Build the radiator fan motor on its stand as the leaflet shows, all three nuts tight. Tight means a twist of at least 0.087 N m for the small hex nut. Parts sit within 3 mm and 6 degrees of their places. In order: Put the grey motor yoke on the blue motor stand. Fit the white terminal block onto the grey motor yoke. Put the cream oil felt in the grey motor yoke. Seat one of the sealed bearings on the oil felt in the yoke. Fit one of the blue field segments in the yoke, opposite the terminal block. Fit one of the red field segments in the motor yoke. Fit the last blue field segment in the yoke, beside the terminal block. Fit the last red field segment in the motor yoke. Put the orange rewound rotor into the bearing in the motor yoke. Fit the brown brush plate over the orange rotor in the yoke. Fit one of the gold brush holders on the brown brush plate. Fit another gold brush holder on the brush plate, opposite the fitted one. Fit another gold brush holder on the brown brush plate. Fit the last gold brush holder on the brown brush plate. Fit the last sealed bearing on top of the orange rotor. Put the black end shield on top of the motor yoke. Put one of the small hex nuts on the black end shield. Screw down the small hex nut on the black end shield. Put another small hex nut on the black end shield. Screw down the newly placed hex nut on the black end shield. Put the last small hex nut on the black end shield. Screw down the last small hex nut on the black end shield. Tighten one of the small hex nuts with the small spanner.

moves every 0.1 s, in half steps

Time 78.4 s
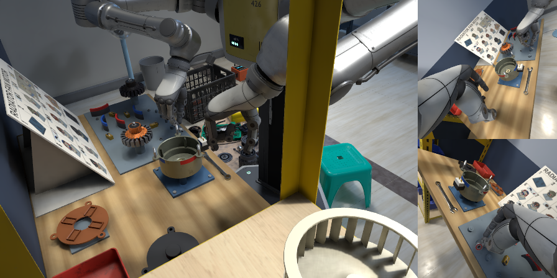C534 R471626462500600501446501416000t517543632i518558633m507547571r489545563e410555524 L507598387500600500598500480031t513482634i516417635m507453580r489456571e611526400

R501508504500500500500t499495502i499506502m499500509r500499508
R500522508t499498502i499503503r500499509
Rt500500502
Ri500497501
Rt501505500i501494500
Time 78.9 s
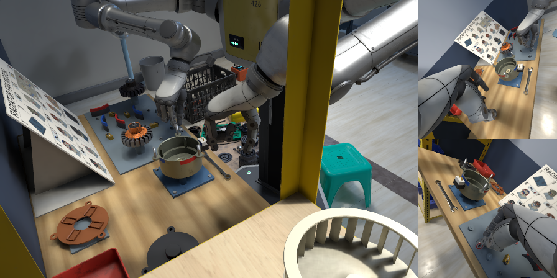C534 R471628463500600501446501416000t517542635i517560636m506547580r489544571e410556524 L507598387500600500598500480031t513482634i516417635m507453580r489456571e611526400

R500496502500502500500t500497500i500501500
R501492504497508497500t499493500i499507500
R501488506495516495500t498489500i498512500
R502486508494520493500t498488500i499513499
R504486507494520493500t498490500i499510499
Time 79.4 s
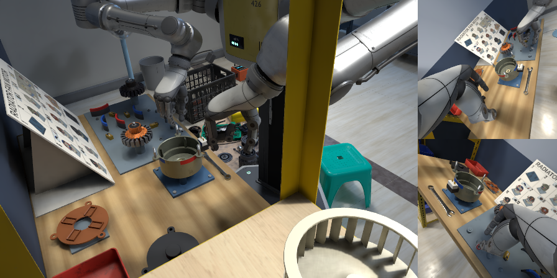C534 R471626463504600497436500423012t515531635i516570636m506548580r489544571e410556524 L507598387500600500598500480031t513482634i516417635m507453580r489456571e611526400

R504490507492522494500i500506499
R504496507490522494500
R504498507487522497500
R504498509485524498500
R504500509485526498500
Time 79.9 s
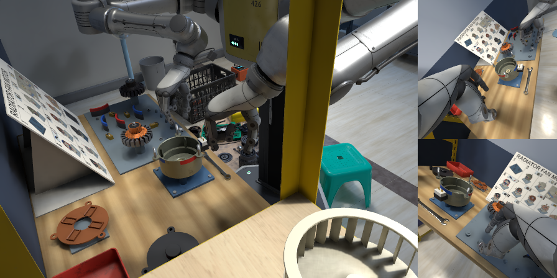C534 R472625464507599485421496439018t515527635i517574635m506548580r489544571e411560522 L507598387500600500598500480031t513482634i516417635m507453580r489456571e611526400

R502500510483526498500e511504479
R504500509483526496500e514490474
R504500509483526496500e517486471
R503500512483526498500e522486466
R503500512483528498500e522492466
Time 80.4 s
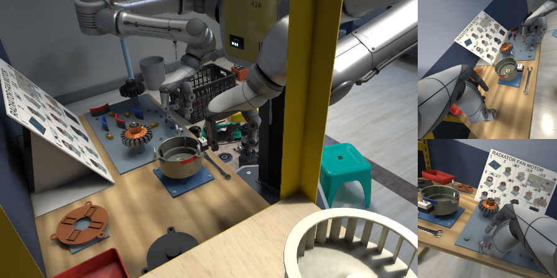C534 R472625466504594467408490462018t515527635i517574635m506548580r489544571e415559515 L507598387500600500598500480031t513482634i516417635m507453580r489456571e611526400

R505498511483528498500e524492463
R505500513483528496500e528494462
R505502511483528496500e530496462
R505504511483526498500e532498461
R505502511483526498500e537484458
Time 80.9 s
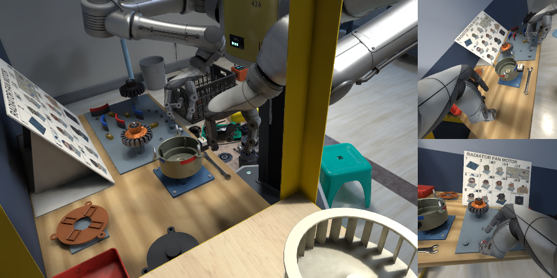C534 R473625468497587451401490488018t515527635i517574635m506548580r489544571e423557504 L507598387500600500598500480031t513482634i516417635m507453580r489456571e611526400

R503502512484528496500e543470456
R503502512484528496500e547466457
R503504512485526498500e548472459
R503504512485524498500e547480464
R505504511485524498500e543482465
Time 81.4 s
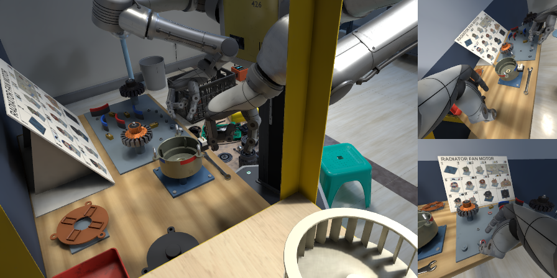C534 R473626470486579440401493514018t515527635i517574635m506548580r489544571e435550493 L507598387500600500598500480031t513482634i516417635m507453580r489456571e611526400

R505504511487524497500e540488469
R505504511487522497500e533494475
R504504509487520497500e530496480
R504504509489518499500e529496483
R502504510491518498500e529490484
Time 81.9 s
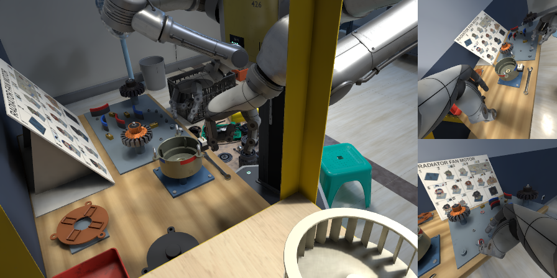C534 R474627472476571434406499534018t515527635i517574635m506548580r489544571e445549486 L507598387500600500598500480031t513482634i516417635m507453580r489456571e611526400

R502502508491514498500e523488486
R501500506496508499500e513492493
hold
hold
hold
R500500502
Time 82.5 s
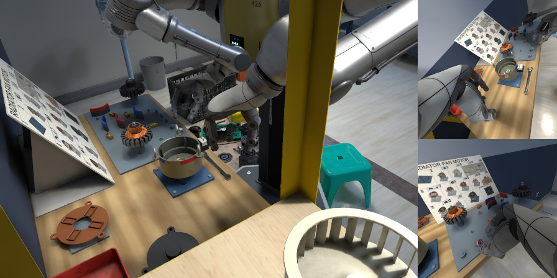C534 R474628473473570434408500539018t515527635i517574635m506548580r489544571e449547484 L507598387500600500598500480031t513482634i516417635m507453580r489456571e611526400

hold
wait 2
R500500502
R498504500498498500500e507488496
R498506500e515480494
R500504500500498500500e513480495
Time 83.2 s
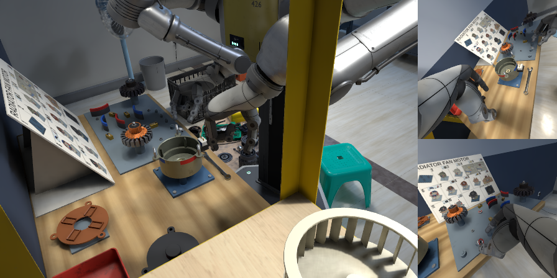C534 R474629472473569433407500538018t515527635i517574635m506548580r489544571e451546483 L507598387500600500598500480031t513482634i516417635m507453580r489456571e611526400

R498506499e510484498
R495508497500498498500e510484498
R495510497e512486497
R497508497500496500500e514486497
R497508497e510490498
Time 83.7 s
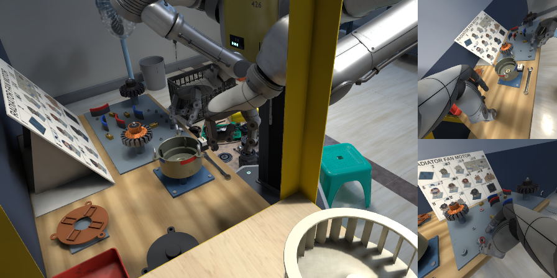C534 R473632470475569432406501535018t515527635i517574635m506548580r489544571e455542482 L507598387500600500598500480031t513482634i516417635m507453580r489456571e611526400

R497506497500498500500
R497506497500498500500
R497506497
R499506494
R499506494
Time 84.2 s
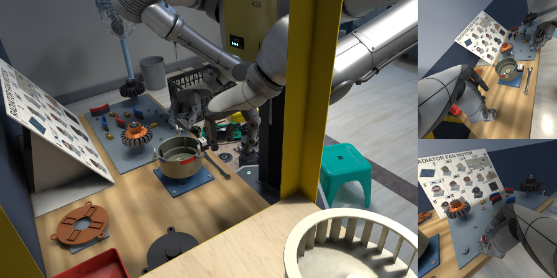C534 R472634468476569432406501534018t515527635i517574635m506548580r489544571e455542481 L507598387500600500598500480031t513482634i516417635m507453580r489456571e611526400

R499506496
R498506499
R498504499
hold
R500498502
Rt500500499
hold
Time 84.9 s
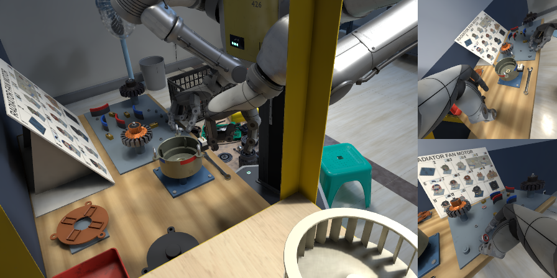C534 R472635467476569432406501534019t515526634i517574635m506548580r489544571e455543481 L507598387500600500598500480031t513482634i516417635m507453580r489456571e611526400

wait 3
Rt500501500i500498500
Rt501504500i500496500
Ri500496500
Ri500496500
Rt501503501i500495500
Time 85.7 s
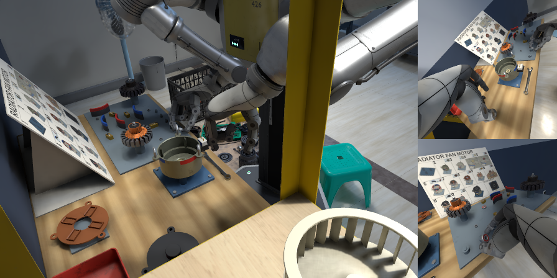C534 R472635467476569432406501534012t515530634i517570635m506547580r489544571e455543481 L507598387500600500598500480031t513482634i516417635m507453580r489456571e611526400

hold
Rt500503500i500495500
Rt501505500i500499500
Rt500503499i500497499
Rt501507498i501493497m500500498r500500498
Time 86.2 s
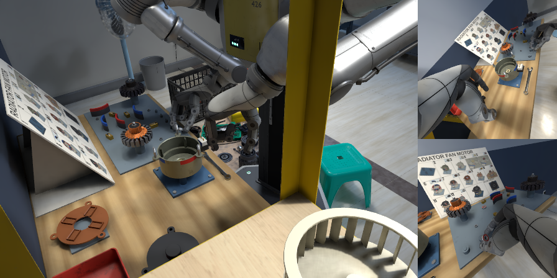C534 R472635467476569432406501534009t516533634i517567636m506547580r489544571e455543481 L507598387500600500598500480031t513482634i516417635m507453580r489456571e611526400

Rt501510497i502488496m500500496r500500497
Rt501512497r500500497
Rt501512497m500500497r500500497
Rt501512497i501490497m500500497r500500497
Rt501511497m500500497r500500497
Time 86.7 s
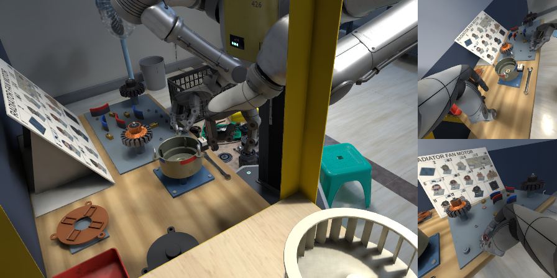C534 R472635467476569432406501534008t516533634i517566635m506548575r489544566e455543481 L507598387500600500598500480031t513482634i516417635m507453580r489456571e611526400

Rt501511497m500500497r500500497
Rt501511497m500500497r500501497
Rt501511497m500500497r500501497
Rt501511497m500500497r500501497
Rt501511497m500500497r500501498
